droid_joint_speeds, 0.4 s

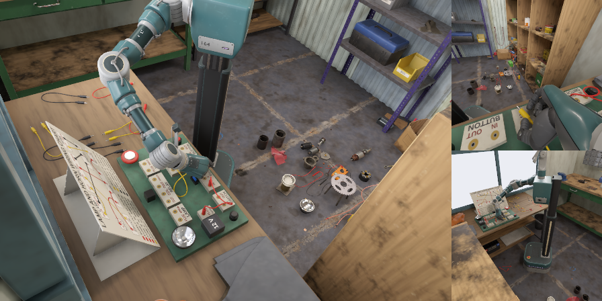R joints 71 19 -103 70 131 -63 -54, 433 59 821, -51 -5 -86, -10 99 0, 9, tips 18 29 107, 18 64 108, 7 43 74, -10 41 66, -21 39 60. Torso joints 724. Base. Camera 1211 182 1791, -67 -3 -74, -19 97 14

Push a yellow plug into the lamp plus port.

[-0.01, 0.11, 0.01, 0.14, -0.02, 0.19, 0.17, 0.90, 0.000, 0.000, 0.000, 0.000, 0.000, 0.000, 0.000, 0.000, 0.000, 0.000, 0.000, 0.000, 0.000, 0.000, 0.000, 0.000, 0.000, 0.000, 0.000]
